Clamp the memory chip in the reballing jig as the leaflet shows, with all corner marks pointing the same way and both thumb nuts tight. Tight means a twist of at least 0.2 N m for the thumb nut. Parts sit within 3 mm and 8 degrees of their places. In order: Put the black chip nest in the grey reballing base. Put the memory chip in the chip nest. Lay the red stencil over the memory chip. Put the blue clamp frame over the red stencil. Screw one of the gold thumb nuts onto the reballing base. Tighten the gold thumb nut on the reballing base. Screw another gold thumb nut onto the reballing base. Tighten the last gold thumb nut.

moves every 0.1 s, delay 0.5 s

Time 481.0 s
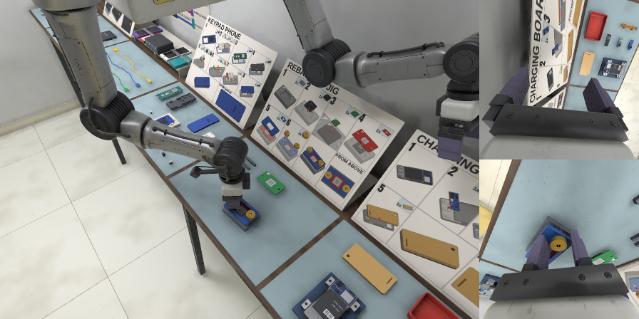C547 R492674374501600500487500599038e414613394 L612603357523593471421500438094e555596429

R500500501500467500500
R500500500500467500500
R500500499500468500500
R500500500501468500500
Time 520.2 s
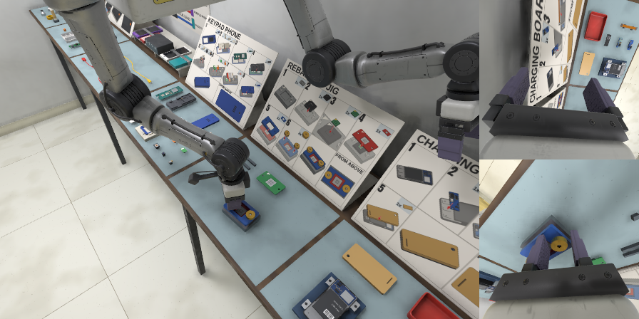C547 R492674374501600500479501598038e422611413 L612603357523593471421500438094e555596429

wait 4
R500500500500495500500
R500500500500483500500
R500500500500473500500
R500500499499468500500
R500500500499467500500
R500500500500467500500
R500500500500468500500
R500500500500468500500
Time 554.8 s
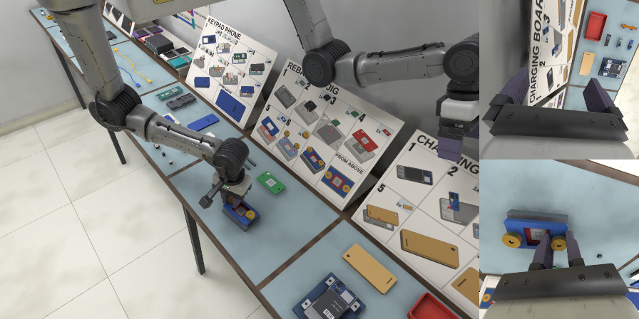C547 R492674374500600500412500548024e418613404 L612603357523593471421500438094e555596429

R501504501500502500500
R501504501500502500500
R501504501500503500500
R501504501500504500500
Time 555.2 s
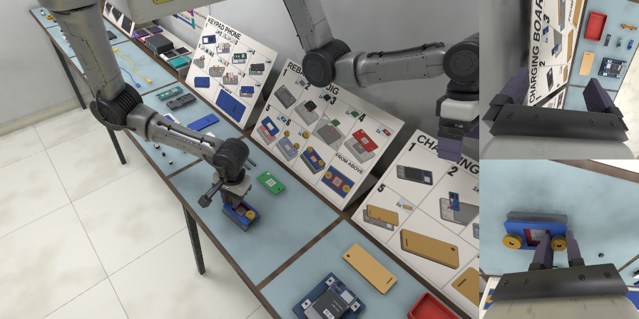C547 R492674374500600500414500551024e418612405 L611603357523593471421500438094e555596429

hold
hold
R501503500
R501502500
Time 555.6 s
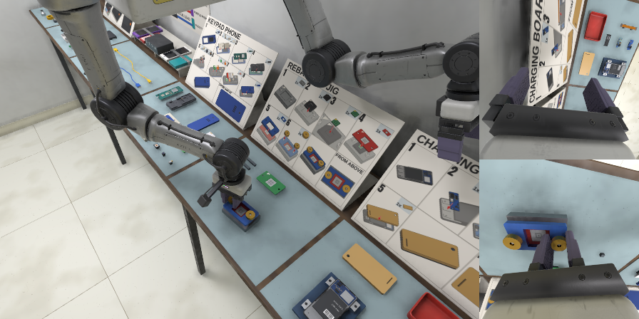C547 R492674374500600500415500553024e419612406 L611603357523593471421500438094e555596429

R500501500
R500501500500500499500
R500500501500499499500
hold
R501500502500498500500
R501500503
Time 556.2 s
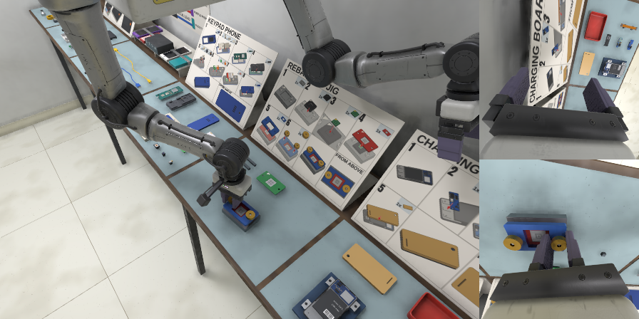C547 R492674374500600500416500554024e419612406 L612603357523593471421500438094e555596429

R501500504500497500500
R501500505
R501500505501497500500
R501500504
R501500504
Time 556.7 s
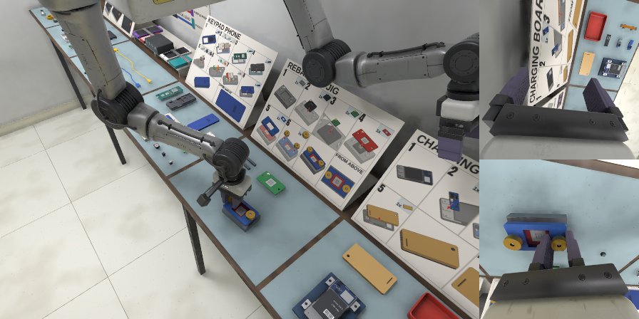C547 R492674374500600500416500554024e419612406 L612603357523593471421500438094e555596429

hold
hold
R500500501500500500500
hold
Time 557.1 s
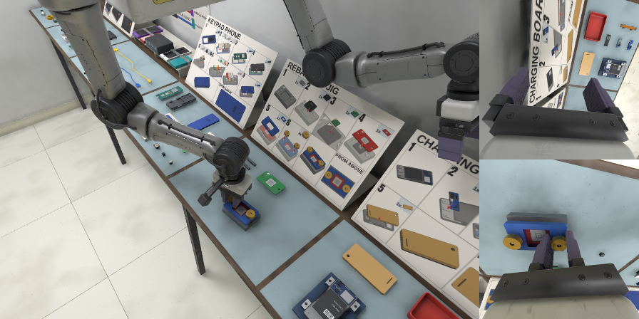C547 R492674374500600500414500551024e418612406 L612603357523593471421500438094e555596429

hold
hold
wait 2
R500500500
hold
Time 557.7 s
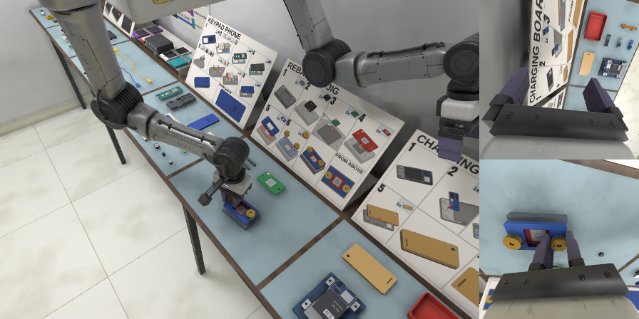C547 R492674374500600500414500551024e418612406 L612603357523593471421500438094e555596429

R500500500500500500515
R500500500500500500514
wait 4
R500498500
R500491501
R500483502500499500500
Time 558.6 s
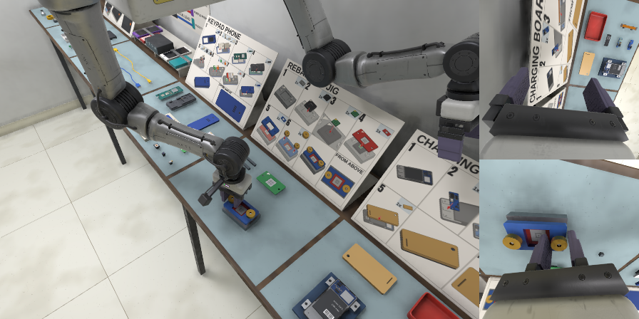C547 R492674375500600500414500551038e418612406 L612603357523593471421500438094e555596429

R500477503
R499474503501500500516
R499472503
R498470502500500500532
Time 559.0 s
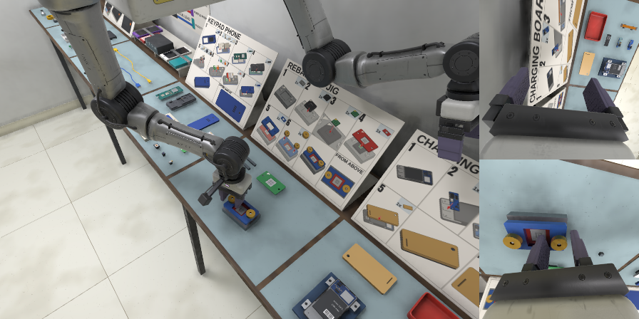C547 R492672375500600500414500551038e418612406 L612603357523593471421500438094e555596429

R497470503e496499502
R496470504500500500540
R496473504
R496476504500500500531
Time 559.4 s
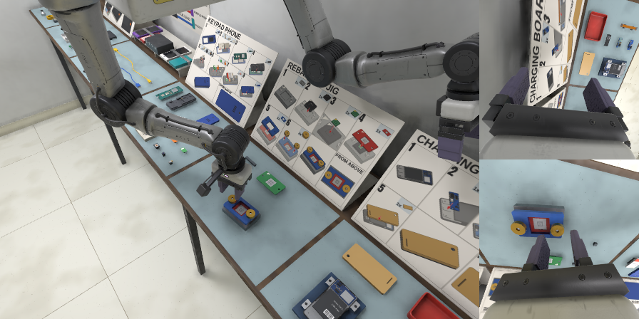C547 R492660376500600500414500551040e417612408 L612603357523593471421500438094e555596429

R496480504
R496484504
R498491503
hold
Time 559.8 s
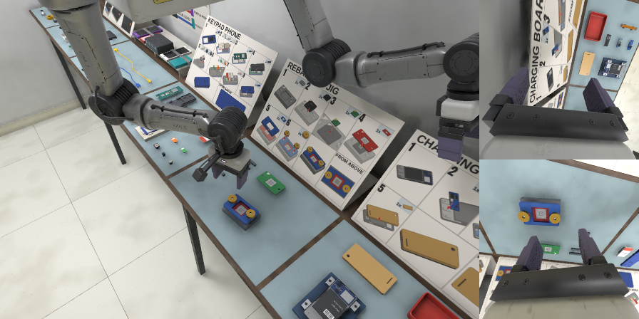C547 R490650377500600500414500551072e416611410 L612603357523593471421500438094e555596429

R500500500
hold
hold
hold
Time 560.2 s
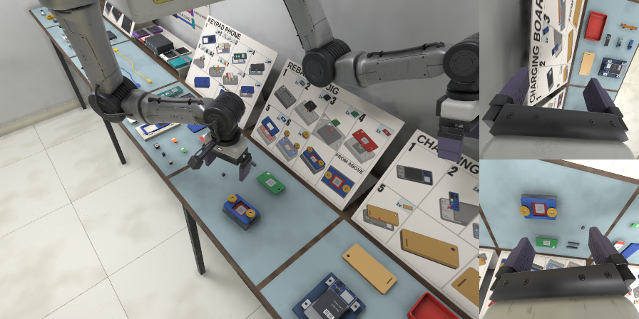C547 R489643379500600500414500551094e415611412 L612603357523593471421500438094e555596429

hold
hold
hold
hold
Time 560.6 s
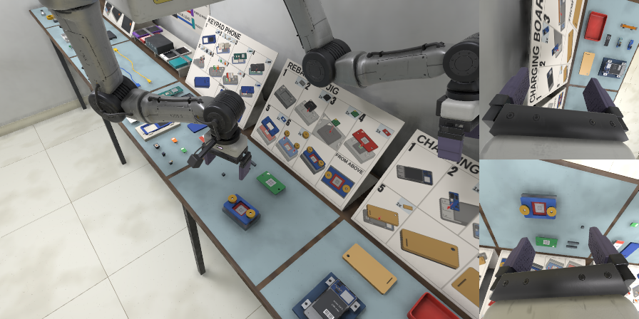C547 R489643379500600500414500551094e415611412 L612603357523593471421500438094e555596429

hold
hold
hold
hold
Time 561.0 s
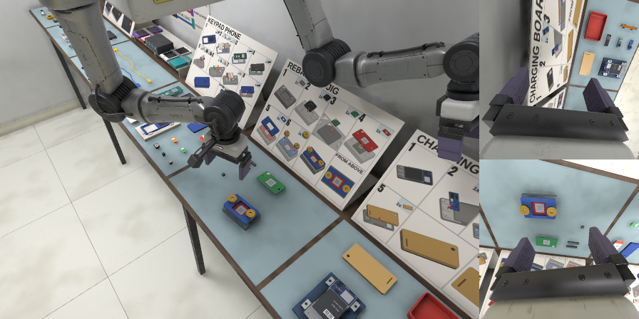C547 R489643379500600500414500551094e415611411 L612603357523593471421500438094e555596429

done
